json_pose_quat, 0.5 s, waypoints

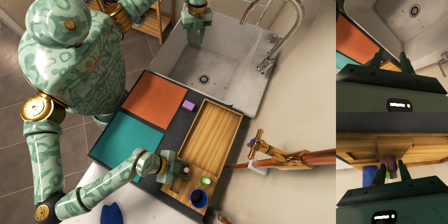R 640 -193 52, 68 21 -70, -30 95 0, 34. L 454 298 188, 10 -15 -98, 82 57 0, 45. Base. Camera 603 -226 745, -18 30 -94, 90 44 -3
{"right": {"position": [0.640, -0.193, 0.052], "rotation": [0.381, -0.142, 0.912, 0.057], "gripper": 0.034}, "left": {"position": [0.454, 0.298, 0.188], "rotation": [0.080, 0.464, 0.881, -0.041], "gripper": 0.045}, "base": [0.000, 0.000, 0.000]}

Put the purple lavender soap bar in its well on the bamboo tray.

{"right": {"position": [0.598, -0.146, 0.083], "rotation": [0.310, -0.110, 0.943, 0.045]}, "left": {"position": [0.454, 0.298, 0.189]}}
